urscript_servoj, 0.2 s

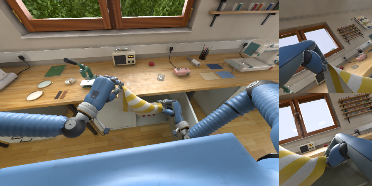R joints 71 48 34 119 -60 97 4, 542 -242 796, 73 58 -36, 67 -51 55, 0, tips 25 61 198, 31 82 200, 11 72 101, -18 69 90. L joints 74 53 68 144 -46 67 -75, 546 45 1022, 73 -44 -52, -45 27 -85, 0, tips 25 -62 198, 30 -84 201, 11 -72 102, -18 -69 90. Torso joints 250. Head -8 46. Camera 97 -12 1414, 68 -10 -72, -14 -99 0
servoj([1.2360, 0.8438, 0.5854, 2.0717, -1.0482, 1.6942, 0.0696]) # right
rq_move(255) # right
set_thumb([0.025, 0.061, 0.198]) # right
set_index([0.031, 0.082, 0.200]) # right
set_middle([0.011, 0.072, 0.101]) # right
set_ring([-0.018, 0.069, 0.090]) # right
servoj([1.2942, 0.9325, 1.1896, 2.5055, -0.7947, 1.1638, -1.3038]) # left
rq_move(255) # left
set_thumb([0.025, -0.062, 0.198]) # left
set_index([0.030, -0.084, 0.201]) # left
set_middle([0.011, -0.072, 0.102]) # left
set_ring([-0.018, -0.069, 0.090]) # left
set_torso([0.250])
set_head([-0.1392, 0.8040])

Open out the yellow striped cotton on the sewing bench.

servoj([1.3424, 0.8795, 0.5269, 2.0877, -1.1851, 1.7072, -0.0193]) # right
set_thumb([0.030, 0.094, 0.185]) # right
set_index([0.038, 0.049, 0.185]) # right
set_middle([0.011, 0.072, 0.102]) # right
servoj([1.2887, 1.0129, 1.1662, 2.4988, -0.8454, 1.1161, -1.2521]) # left
set_thumb([0.030, -0.094, 0.185]) # left
set_index([0.037, -0.049, 0.185]) # left
set_middle([0.011, -0.071, 0.102]) # left
